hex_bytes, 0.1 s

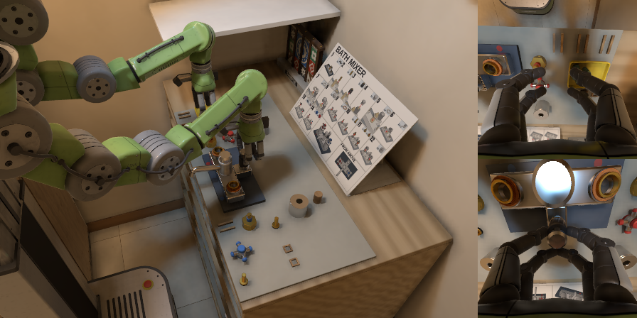R 31 803 787, 0 100 0, -30 0 95, 24, tips 18 -20 146, 18 20 146, -18 5 142, -18 -6 142. L -112 771 973, 0 100 0, -33 0 95, 37, tips 19 26 147, 18 -26 146, -18 -26 147, -18 26 147. Base. Camera 896, 0 72 69, 100 0 0

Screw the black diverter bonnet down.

8027D47FF8017FFAA0ECC8007EC80E80081B80F80081B80E8007E480E800800800800800800B45800800800800800800800800800800800800800800800
